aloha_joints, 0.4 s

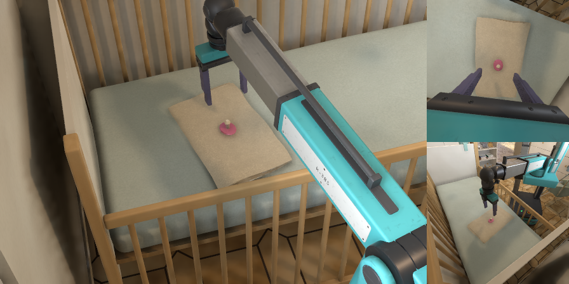R joints 31 97 210 0 -100 4, 658 -366 146, -5 3 -100, 58 81 0, 92. Torso joints 335. Camera -7 692 1350, 37 -55 -74, -86 -51 -5
[0.544, 1.692, 0.210, 0.003, -1.750, 0.078, 0.71, 0.335]

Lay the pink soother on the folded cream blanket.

[0.542, 1.759, 0.204, 0.002, -1.760, 0.079, 0.78, 0.335]
